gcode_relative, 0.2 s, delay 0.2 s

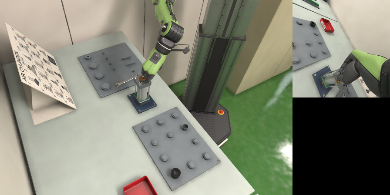R 381 -374 160, -16 -19 -97, 88 -48 -6, 0, tips 15 36 123, 16 58 124, 7 45 63, -10 43 56. Base. Camera 1085 -335 881, -64 -5 -77, -11 99 3

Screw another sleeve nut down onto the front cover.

G91 G1 X0.3 Y0.5 Z-0.5 A0.2 B0.0 C-0.1 S3.7
M100 (thumb) 0.1 -1.1 0.0
M100 (middle) 0.0 -0.1 1.0
